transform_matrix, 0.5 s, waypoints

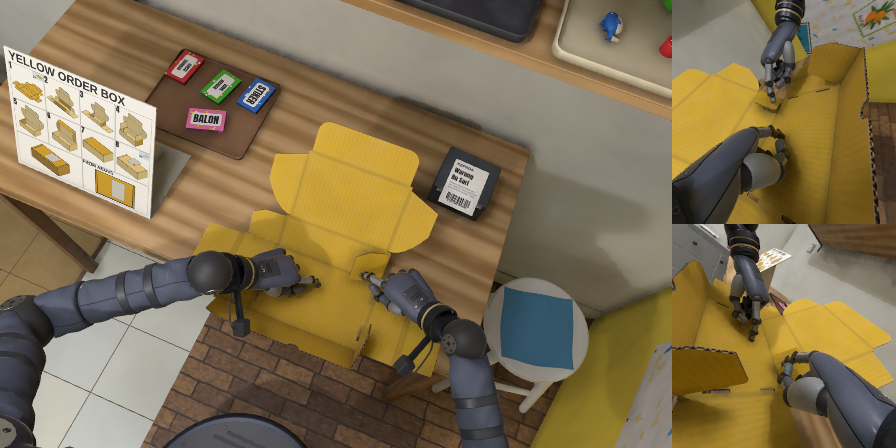R 546 -137 824, 15 23 -96, 51 81 28, 0, tips 33 78 94, 29 104 123, 6 40 64, -10 38 58, -22 38 55. L 486 53 803, 6 -8 -100, -68 73 -10, 0, tips 32 -78 95, 29 -111 120, 5 -41 64, -10 -37 58, -22 -37 55. Base. Camera 223 -83 1812, 40 9 -91, 38 -92 8
right matrix: -0.844 0.514 0.154 0.546 0.537 0.811 0.233 -0.137 -0.005 0.279 -0.960 0.824; gripper: 0.000; thumb: 0.033 0.078 0.094; index: 0.029 0.104 0.123; middle: 0.006 0.040 0.064; ring: -0.010 0.038 0.058; little: -0.022 0.038 0.055
left matrix: -0.731 -0.680 0.058 0.486 -0.683 0.726 -0.079 0.053 0.011 -0.097 -0.995 0.803; gripper: 0.000; thumb: 0.032 -0.078 0.095; index: 0.029 -0.111 0.120; middle: 0.005 -0.041 0.064; ring: -0.010 -0.037 0.058; little: -0.022 -0.037 0.055
base: 0.000 0.000 0.000

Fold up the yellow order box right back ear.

right matrix: -0.836 0.521 0.174 0.510 0.549 0.796 0.256 -0.159 -0.005 0.310 -0.951 0.826; thumb: 0.032 0.078 0.094; index: 0.030 0.114 0.120; middle: 0.006 0.041 0.064; little: -0.021 0.038 0.055
left matrix: -0.722 -0.691 0.033 0.487 -0.691 0.721 -0.040 0.056 0.004 -0.052 -0.999 0.793; thumb: 0.033 -0.078 0.095; index: 0.025 -0.105 0.123; ring: -0.010 -0.038 0.058; little: -0.022 -0.037 0.054
